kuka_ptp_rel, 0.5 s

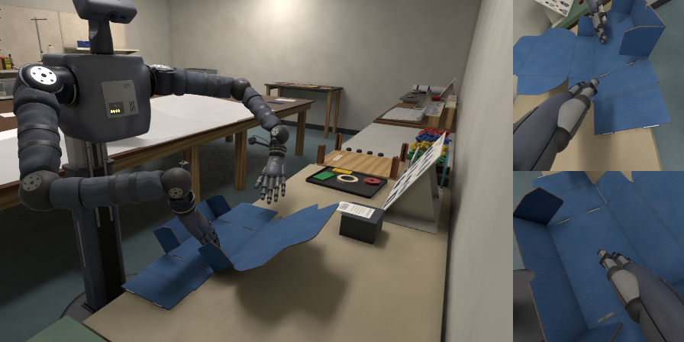R joints 43 27 -48 82 68 -89 5, 482 -119 849, -59 -3 -81, 61 63 -47, 30, tips 56 104 75, 27 143 97, 4 153 102, -18 145 97, -40 123 85. L joints 81 56 -109 82 125 -41 -62, 540 274 860, -3 1 -100, -39 92 2, 28, tips 55 -104 75, 27 -143 97, 4 -150 106, -18 -145 97, -40 -123 85. Torso joints 733. Base. Camera 1071 -721 1347, -48 81 -34, 85 52 3

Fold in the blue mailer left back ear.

R: GRIP(14.8)
L: PTP_REL {A1 -11.51, A2 -16.19, A3 12.64, A4 -37.51, A5 13.94, A6 -15.66, A7 -27.47}
